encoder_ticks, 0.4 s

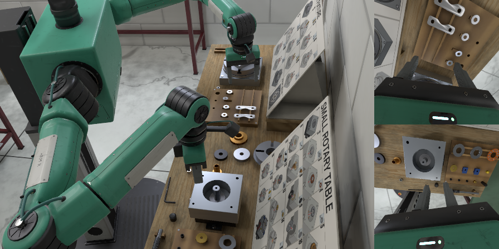R joints 109 89 -94 131 -80 101 -139, 377 -421 204, 0 0 -100, 3 -100 0, 30. L joints 88 29 -91 102 -92 89 -19, 560 77 101, 0 1 -100, -100 4 0, 79. Torso joints 632. Base. Camera 410 -1024 906, -5 74 -67, 99 -4 -12
3285,3066,983,3538,1138,3200,463,30,3053,2375,1013,3206,1002,3059,1827,79,632,0,0,2048

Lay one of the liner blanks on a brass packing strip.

3285,3066,983,3538,1138,3200,465,30,3020,2279,993,3156,963,3028,1741,79,632,0,0,2048
